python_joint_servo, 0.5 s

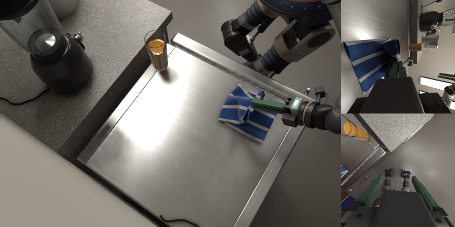R joints 107 5 -74 76 -77 111 -103, 410 16 256, 0 0 -100, 0 -100 0, 80. L joints -28 40 64 97 109 -95 23, 300 487 85, 66 -59 -47, 34 -32 89, 3. Torso joints 310. Camera 550 845 941, 0 -41 -91, -98 19 -9
right.servo_j([1.870, 0.083, -1.285, 1.334, -1.336, 1.933, -1.804])
right.gripper.move(0.080)
left.servo_j([-0.490, 0.699, 1.119, 1.693, 1.895, -1.653, 0.395])
left.gripper.move(0.003)
torso.move(0.310)

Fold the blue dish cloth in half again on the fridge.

left.servo_j([-0.516, 0.717, 1.181, 1.628, 1.915, -1.717, 0.360])
left.gripper.move(0.000)
